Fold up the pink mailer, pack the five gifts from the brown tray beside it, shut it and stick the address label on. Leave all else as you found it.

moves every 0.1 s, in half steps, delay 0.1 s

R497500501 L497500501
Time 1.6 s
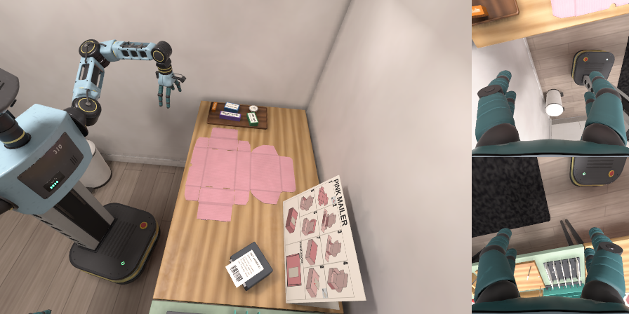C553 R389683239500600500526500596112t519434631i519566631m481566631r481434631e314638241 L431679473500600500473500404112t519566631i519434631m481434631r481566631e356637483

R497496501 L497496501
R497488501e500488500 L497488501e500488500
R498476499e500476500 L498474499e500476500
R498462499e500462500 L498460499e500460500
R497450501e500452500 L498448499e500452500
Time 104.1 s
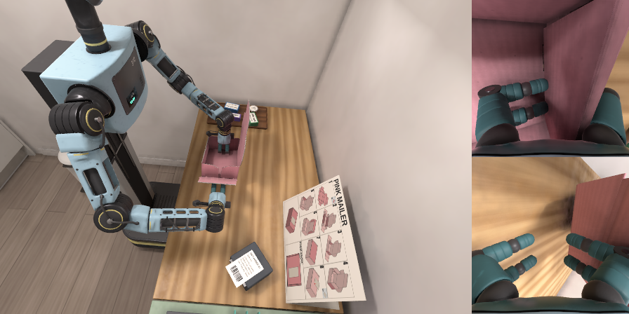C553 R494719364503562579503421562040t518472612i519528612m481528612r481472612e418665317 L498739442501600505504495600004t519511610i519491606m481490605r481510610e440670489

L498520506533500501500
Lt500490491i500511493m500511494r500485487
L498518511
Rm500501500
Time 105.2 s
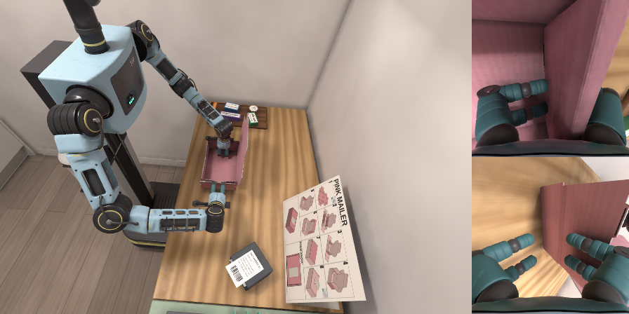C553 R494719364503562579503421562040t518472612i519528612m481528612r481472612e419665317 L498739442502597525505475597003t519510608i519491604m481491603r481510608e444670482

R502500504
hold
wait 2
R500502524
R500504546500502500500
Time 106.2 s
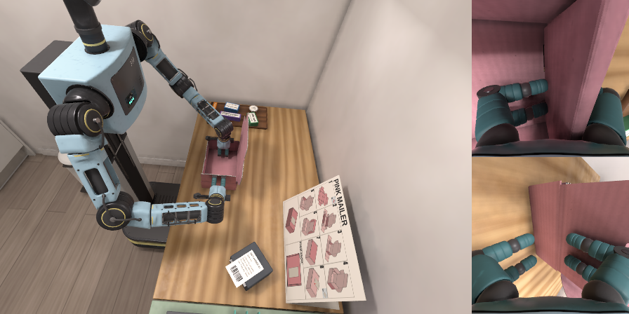C553 R494720375504561579503421561040t518472612i519528612m481528612r481472612e419668321 L498739442502597525505475597003t519510608i519491604m481490603r481510608e444670482

R500508568484502502500
R501508566472500503500
R503512553462500503500 L495516507496500502500
R501514534456500504500i500502502m500503502 L497516505492500502500
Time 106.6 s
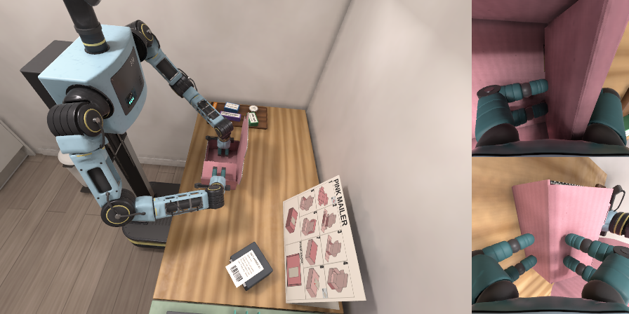C553 R494722385504570571504429570039t518472612i519527611m481527611r481472612e421669324 L498739443502597524505476597003t519510608i519491604m481491604r481510608e444670482

R500518517454500503500i500502502m500503502 L495516504489500502500
R502518508453500502500i500501501 L495516504489500502500
R500520507453500502500 L496516502488502504500
R501520506452500503500m500502501 L494516501488502504500
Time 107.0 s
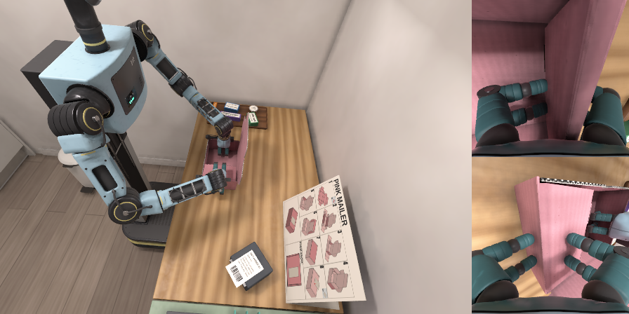C553 R494724387503584554505446584041t518472612i519529613m481528612r481472612e424668324 L498739442502598519505481598003t519510607i519491604m481491604r481510607e443670484

R501518506453500505500m500502501 L494516501491502503500
R501518506453500505500i500499499
R501518503453500505500
R501518503452500503500 L496514502499500502500
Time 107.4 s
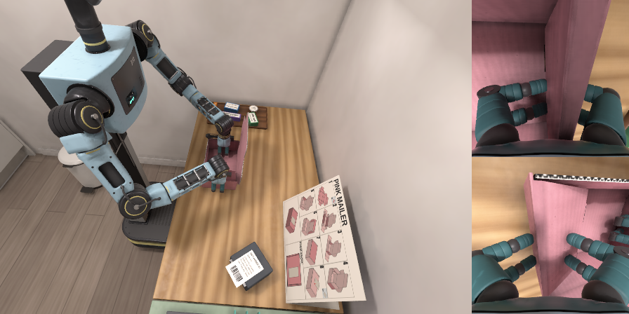C553 R494728387501596527506473596040t518472612i519528612m481529613r481472612e431667329 L498739442501599514506486599003t519510607i519491604m481491604r481509607e443670486

R501518503452500503500
R499518502454500503500
R500514500467500502500i500501501m500501500r500499501
hold
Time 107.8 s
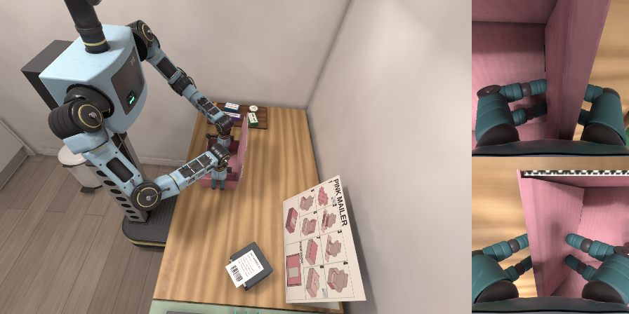C553 R494730386500600503507497600039t518472612i519527611m481529613r481472612e436667335 L498739442502599513506486599003t519510607i519491605m481491604r481509607e442670486

hold
Ri500501501
Rm500501500
Ri500501501
R498508499t500505498i500493497m500493497r500508497 L494514501499500502500
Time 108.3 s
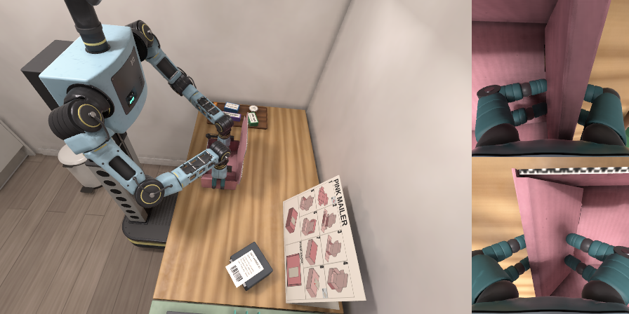C553 R494730386500600500506500600040t518472612i519528612m481528613r481471613e437667336 L498739442502599513506486599003t519510607i519491605m481491604r481509607e442670486

R499516494497500501500t500510495i500485493m500485493r500516493 L496516502493500503500
R498526489494500501500t500514493i500479488m500479489r500521489 L495516504491502503500
R498532489494500501500i500484491m500484492 L495514504489502502500t500491494r500487490
R497534493494500501500t500513493i500486491m500487491r500517488 L495514504488502504500
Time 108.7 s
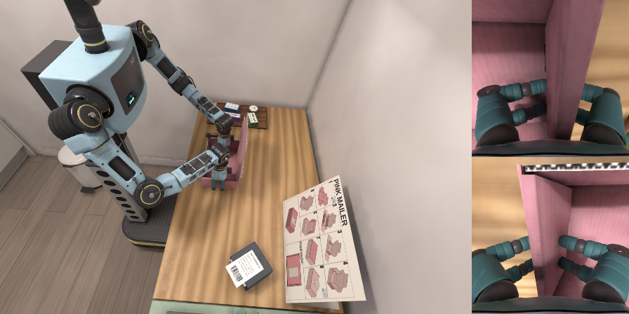C553 R494732384500600498507502600018t518481607i519514606m481515607r481481608e437667336 L498739442501599510506489599003t519509607i519491605m481491604r481509607e442670487

R496536495494500501500t500510495i500491496m500491495r500513492 L497514505486500503500
R496538492493500503500i500490495m500490494 L497516505489500502500
R496538492
Ri500491497
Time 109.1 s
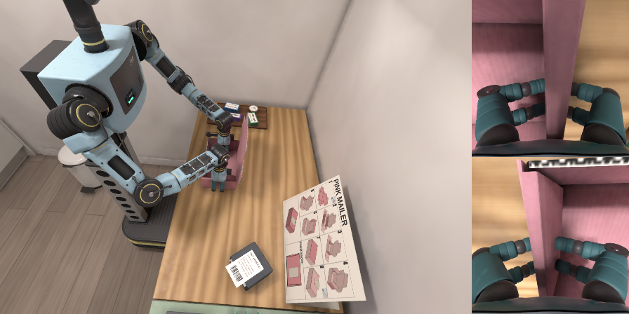C553 R494734383500600496507504600012t518484607i519512602m481512603r481484605e437667337 L498739442501600504506496600003t519509607i519490605m481490605r481509607e441670488

Rm500492496
R498536496502500501500
R497534498509500501500
R497536498517500500500
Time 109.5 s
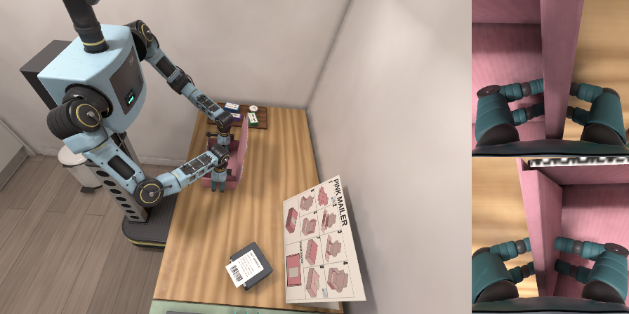C553 R494734383501600497507503600012t518484607i519512602m481512603r481484604e437667337 L498739442501600504506496600003t519509607i519490605m481490605r481509607e441670488

R497536498523500501500
R497534498524500500500
R497534501526500501500
R497534501522500500500
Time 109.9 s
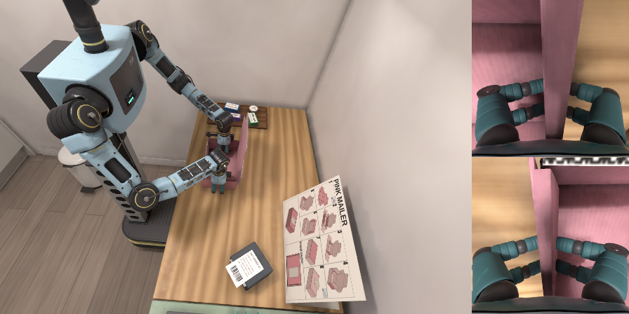C553 R494734383502600509507491599011t518485606i519512602m481512603r481486603e435667333 L498739442501600504506496600003t519509607i519490605m481490605r481509607e441670489

hold
hold
hold
hold
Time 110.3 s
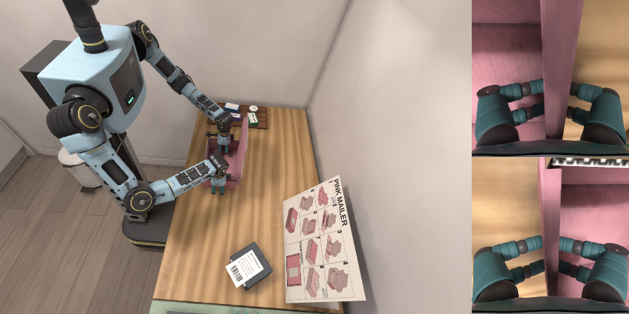C553 R494734384502599517507483598010t518486606i519512603m481513603r481487603e432668331 L498739442501600504506496600003t519509607i519490605m481490605r481509607e441670489

R497536501492500504500t500504497i500493498m500494498r500506499 L497514505t500494496i500509495m500509496r500490493
R496538499482498505500t500502499i500495500m500496500r500504501 Lt500495497i500507496m500507497r500492495
R497538498475498505500t500501499i500497501m500498501r500502502 L497516505501500503500t500496498i500506498m500506498r500493496
R497540498472498505500t500501500i500498503m500499502r500501503 L499518504503502502500t500497499i500505499m500505499r500494497
R497544498477500506500t500501500i500499503m500500503r500501503 L499520504506502502500i500504499m500504500r500495498
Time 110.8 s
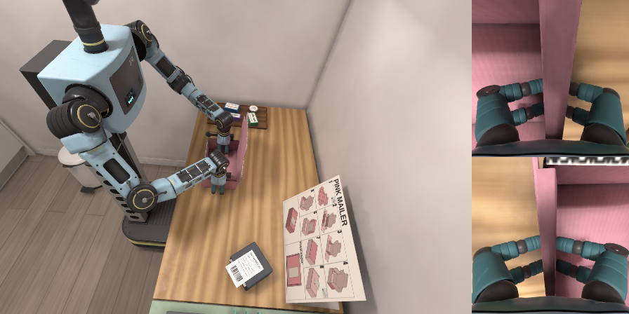C553 R494734384502600509507491599011t518485606i519512602m481513603r481486603e434667333 L498739442501600504506496600004t519509607i519490606m481490605r481510607e441670489

R497540498483500503500t500501500i500500503m500500503r500501502 L499522504506500502500t500498499m500503500
R497538498489500502500 L499522504496500502500r500495498
R498536496t500501500m500500502 L499522504486500503500t500498500i500503501r500496499
R498530496503500502500i500499503r500502500 Lm500502501
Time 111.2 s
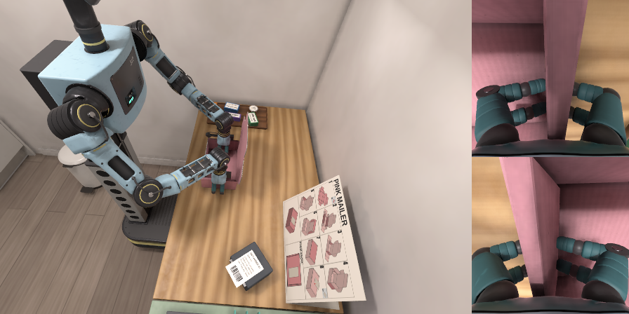C553 R494738383501600498507502600014t518483607i519513604m481514605r481484606e437668338 L498739442501600505506495600004t519510607i519490605m481490605r481510607e441670489

R499526497512500501500 L499522504491500503500
R498522496512500501500i500499503 L499522504496500502500
Rm500500502
R499522494 Li500503500
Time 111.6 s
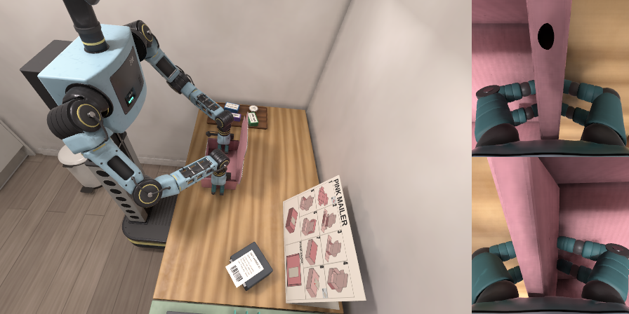C553 R494739384501600502507498600015t518483607i519514604m481515605r481483606e436668337 L498739442501600500506500600004t519510607i519489606m481489605r481510606e440670490

Lr500497500
hold
L499520504
R499516494499500502500t500504499i500495499m500495499r500506498 Lt500496498i500507497m500506498r500493497
R499508494493500503500t500508496i500490495m500490494r500511494 L498518503501500503500t500493495i500511493m500511494r500488492
R499502494489500502500t500509495i500488493m500488493r500513493 L497518505502500501500t500492494i500513492m500513492r500487491
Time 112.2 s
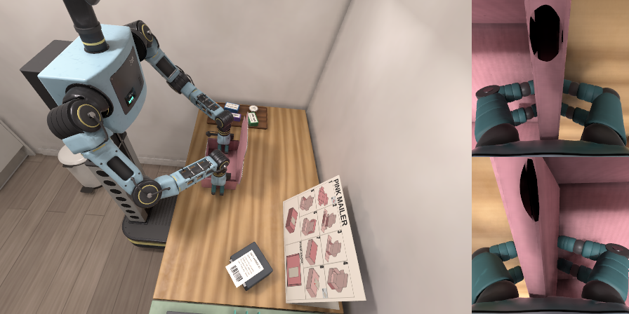C553 R494739384501600502507498600014t518484607i519514605m481515606r481484606e436668337 L498740442501600500506500600004t519509607i519489606m481490605r481509606e440670490

R499494497486498503500 L497516505503500502500
R500490500489498502500i500490494m500491494 L497514505m500512493
R501490503t500508495i500491496m500492496r500512492 L497512505503500502500
Ri500492497m500493497
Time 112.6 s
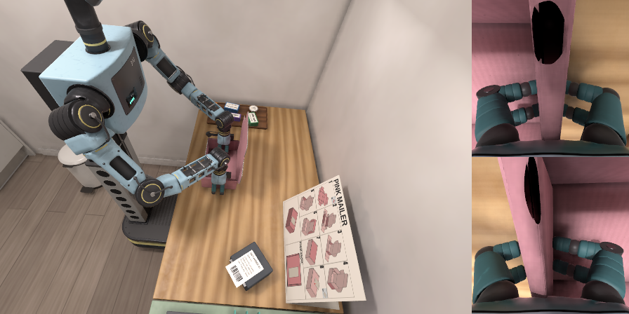C553 R494739383500600495506505600005t518487606i519508603m481509603r481488606e437668338 L498740442501600502506498600003t519509606i519490605m481490605r481509606e440670490

R501496503500500500500t500508495r500512491
Ri500492496 L497512505502500501500
Rt500508495m500493497
R499500504504500501500r500512490
R499500504514500500500
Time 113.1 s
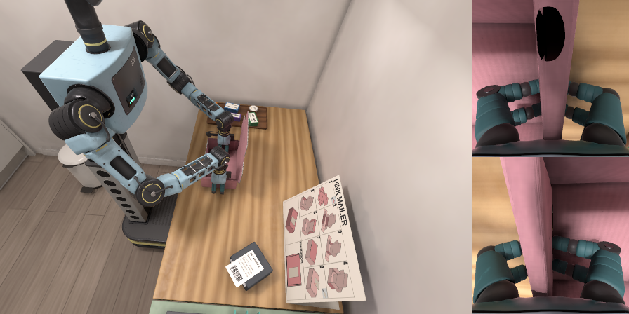C553 R494738383500600494507506600004t519488607i519507605m481508605r481488607e437668338 L498740442501600502506498600003t519509606i519490606m481490605r481509606e440670490

R499500504522500500500
R499500504526500498500
R499500504526500498500
R499500504526500498500
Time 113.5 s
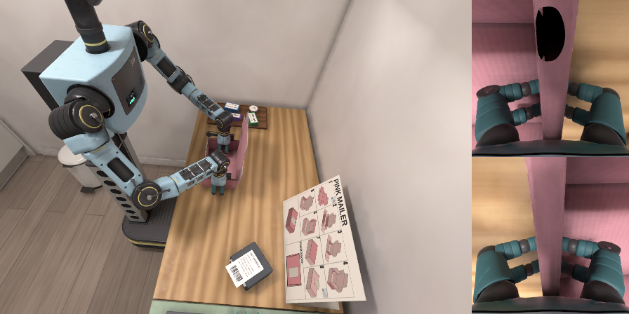C553 R494738383500600506507494600004t519488607i519508606m481508606r481489606e435668335 L498740442501600502506498600003t519509606i519490606m481490605r481509606e440670490

R499500504523500499500
Ri500491492m500492494
hold
hold
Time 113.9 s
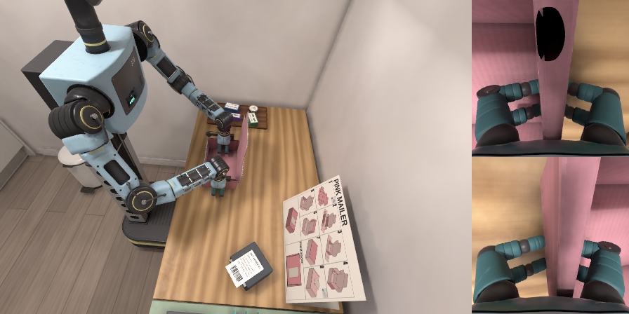C553 R494738384501599517507483598004t519488607i519508606m481509606r481489606e432668332 L498740442501600503506497600003t519509606i519490606m481490605r481509606e440670490

hold
R501502503490498500500t500505496i500493494m500495495r500509493 L497512505t500494497i500510495m500509495r500490494
R501504503480498501500t500504498i500495496m500497497r500507495 L495512507502500501500t500495498i500508497m500507497r500492496
R501504503472500503500t500503499i500496497m500498499r500505497 L497514508504500501500t500496498i500506497m500506498r500493497
R501506503470500501500t500502499i500497497m500499499r500504497 L497516508507500500500t500497499i500505498m500505499r500494498
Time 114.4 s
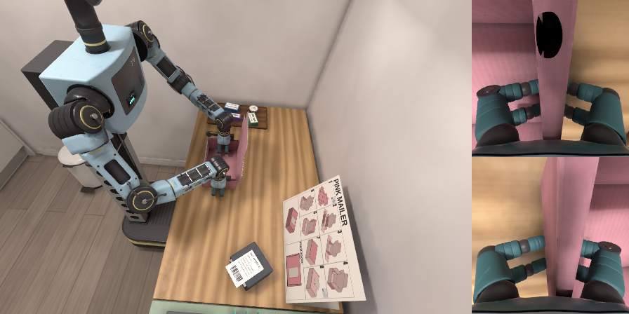C553 R494739383501599514506486599004t519488606i519509606m481509606r481489606e433668333 L498740442501600503506497600004t519509607i519490606m481490605r481509606e440670490

R499508504474500502500i500498499m500499500r500504498 L495518507509500501500m500504499r500495498
R499514504t500502499i500499499m500501500r500503498 L495520507t500498499i500504499
R499518504489500502500t500501500i500499500m500501501 L497520505496500502500m500503499r500496498
R499520504 L497520505486500503500m500503500
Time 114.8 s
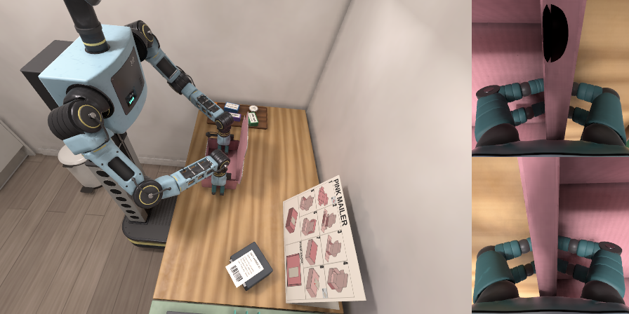C553 R494739383500600500506500600005t519488607i519509606m481510606r481488606e436668337 L498740443501600507506493600004t519509607i519489606m481490606r481510607e441670489

R498520506500498500500i500500501m500499500r500501500 L497520505486500503500i500503500r500496499
R500520507509498501500m500499500 Lt500498500
R498520506510500500500 Lm500502501
hold
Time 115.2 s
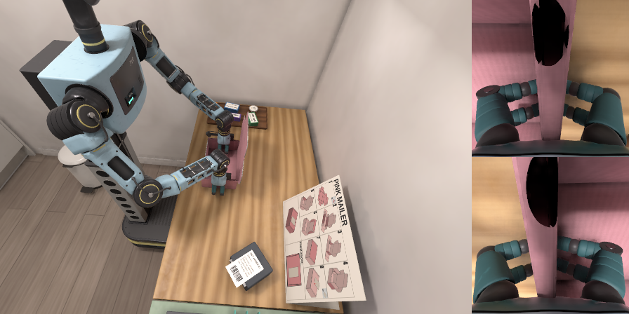C553 R494740383500600501506499600006t519488607i519509606m481510606r481488606e436668337 L498740442501600501506499600004t519510607i519489606m481489606r481510607e440670490

R499520504502500501500
Lr500497499
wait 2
R499504504496500502500 L497506505
R501492506492500502500 L499494509
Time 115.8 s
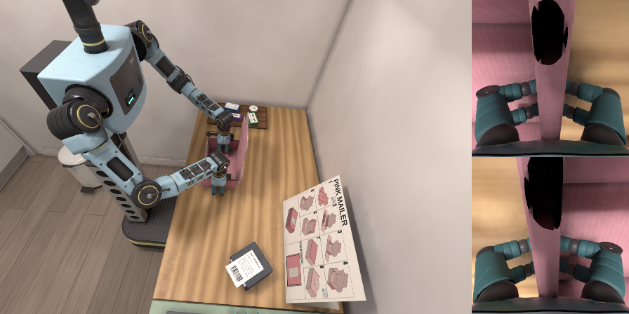C553 R494740383501600503506497600006t519487607i519509606m481510606r481487606e435668336 L498740442501600501506499600005t519510607i519489606m481489606r481510606e440670490

R512490518 L509492518
R523492530 L522492532
R533494544 L534494542
R538496550 L541498550498502499500
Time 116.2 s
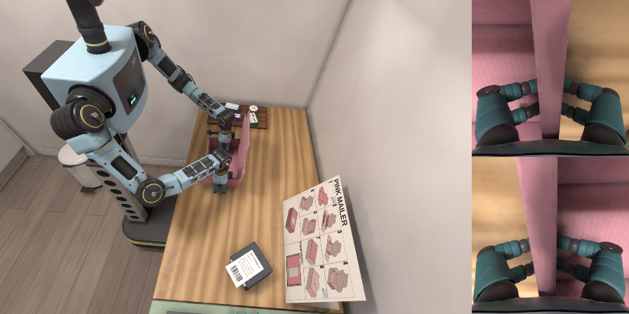C553 R497739386500600500506500600007t519487608i519510607m481511607r481488607e439667341 L500739446500600500506500600005t519510609i519489608m481489608r481511608e441669492

R538504550500502500500 L544504549
R536508544 L537510545
R524508529 L526508530
R512504515
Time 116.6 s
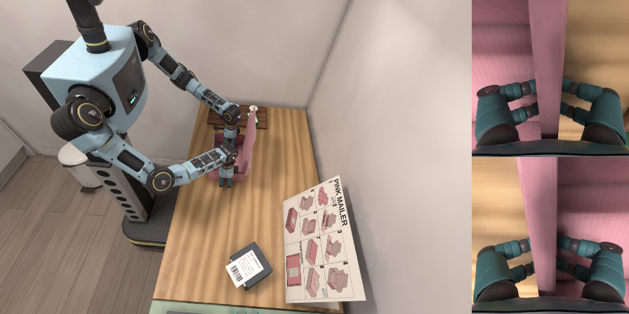C553 R502739394499600500507500600007t519487608i519510607m481511607r481488607e443665349 L506739453500600500507501600005t519510609i519489608m481489608r481511608e443667493

hold
hold
hold
R501504503497500501500t500501500r500501500 L499508502502500501500t500499499i500502499m500501499r500498499
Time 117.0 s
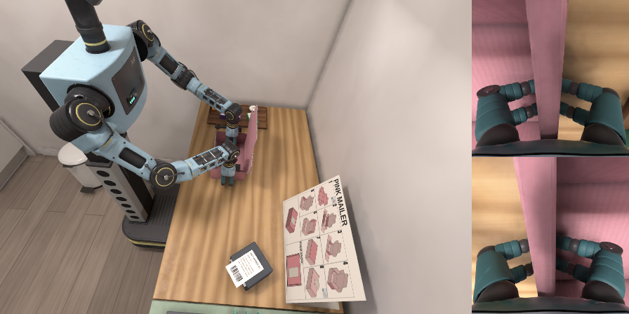C553 R504739395500600500507500600007t519488608i519510607m481511607r481488606e445664351 L508739455500600500507500600005t519510608i519489608m481489608r481510607e444667493

R501506503496500499500t500501500i500501500m500501500r500501500 L498510503504500501500t500500501i500500501m500500501r500501500
R501508503493498500500t500498500i500502500m500502500r500498500 L497510505t500502500i500498500m500498500r500502500
R499502504t500495500i500505500m500505500r500495500 L497504505506498499500t500505500i500496500m500496500r500504500
R499470504502498501500t500489500i500512501m500512501r500489501 L497470505t500512500i500489501m500489501r500511501
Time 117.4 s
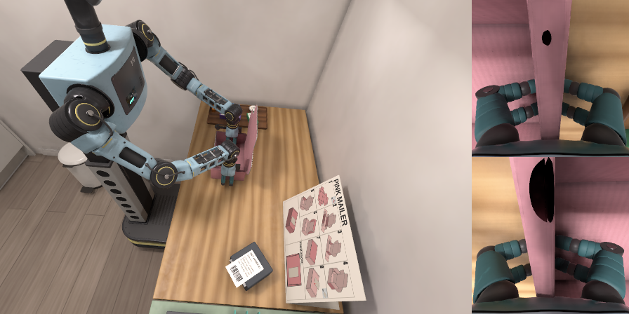C553 R504740395500600498507502600009t519486608i519511607m481512607r481487607e445664352 L508740455500600501507499600008t519511609i519487608m481488608r481512607e444667493

R499430504510500500500t500487503i500514503m500513503r500486504 L496430502500498500500t500515502i500484503m500483503r500514503
R499396502516500498500t500491502i500511503m500511503r500490503 L497396501497500501500t500511502i500488503m500488503
R495384494518500498500t500496502 L491382499i500494502m500494502
R486396471523500499500r500498501 L468390500497500501500
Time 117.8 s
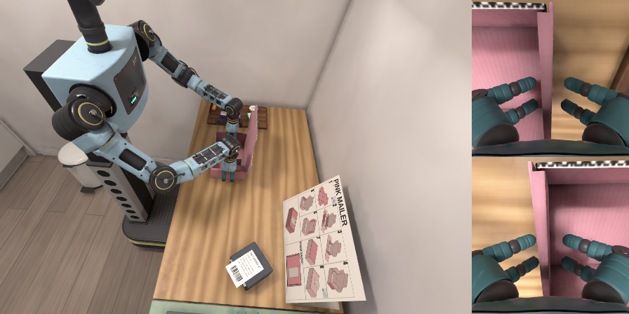C553 R505729397501600504506496600034t519474610i519524610m481524610r481475610e445664348 L508729456500600501506499600036t519525610i519474610m481474610r481524610e444666496

R477414445526500501500i500502501r500499501 L444406503497500501500
R468438415530500501500 L416428506
R460456398532500500500 L403446507
R458466387533500498500 L421468502
